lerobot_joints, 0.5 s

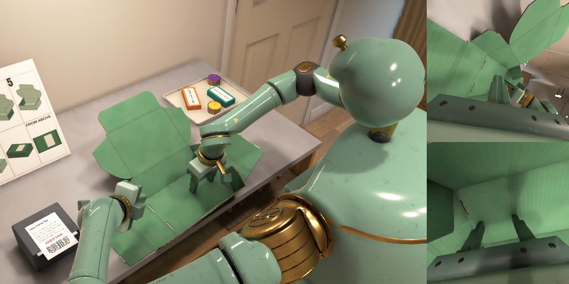R joints 89 7 -111 86 -128 79 61, 463 11 16, 15 1 -99, -3 100 0, 60. L joints 50 68 -65 108 120 -38 47, 473 217 95, 36 -74 -58, 25 -52 82, 0. Torso joints 362. Base. Camera -131 626 954, 50 -55 -67, -68 -73 8
{"right_j1.pos": 88.7, "right_j2.pos": 6.5, "right_j3.pos": -110.7, "right_j4.pos": 86.0, "right_j5.pos": -127.8, "right_j6.pos": 79.0, "right_j7.pos": 61.1, "right_grip.pos": 54, "left_j1.pos": 49.9, "left_j2.pos": 68.0, "left_j3.pos": -65.3, "left_j4.pos": 107.5, "left_j5.pos": 120.5, "left_j6.pos": -37.8, "left_j7.pos": 46.6, "left_grip.pos": 0, "t1.pos": 361.6, "forward.pos": 0.0, "left.pos": 0.0, "turn_left.pos": 0.0}

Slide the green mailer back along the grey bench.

{"right_j1.pos": 88.8, "right_j2.pos": -0.8, "right_j3.pos": -109.2, "right_j4.pos": 76.3, "right_j5.pos": -124.2, "right_j6.pos": 80.9, "right_j7.pos": 56.2, "right_grip.pos": 54, "left_j1.pos": 49.9, "left_j2.pos": 68.0, "left_j3.pos": -65.4, "left_j4.pos": 107.5, "left_j5.pos": 120.3, "left_j6.pos": -37.7, "left_j7.pos": 46.7, "left_grip.pos": 0, "t1.pos": 361.7, "forward.pos": 0.2, "left.pos": 0.0, "turn_left.pos": 0.0}
